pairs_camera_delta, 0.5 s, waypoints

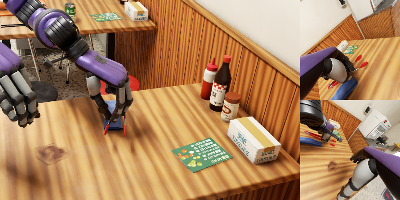R -432 11 1134, -8 85 53, 91 28 -30, 168, tips 26 -18 216, 37 182 218, 7 183 219, -22 184 213, -49 181 180. L -139 52 1363, 5 87 48, -99 -3 16, 0, tips 26 -70 217, 41 -94 219, 11 -95 219, -17 -75 98, -39 -73 89. Camera 856, 8 -85 -53

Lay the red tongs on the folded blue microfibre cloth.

R: position x=+0 y=+0 z=+0 rotation rx=+0.0 ry=+0.1 rz=-0.1 | L: position x=-17 y=-10 z=+38 rotation rx=+2.4 ry=-12.1 rz=-6.8 grip=+1 thumb thumb_x=+3 thumb_y=-28 thumb_z=-11 index index_x=-3 index_y=+12 index_z=-5 middle middle_x=-1 middle_y=+13 middle_z=-7 ring ring_x=+0 ring_y=+0 ring_z=+0 little little_x=+1 little_y=+0 little_z=+0
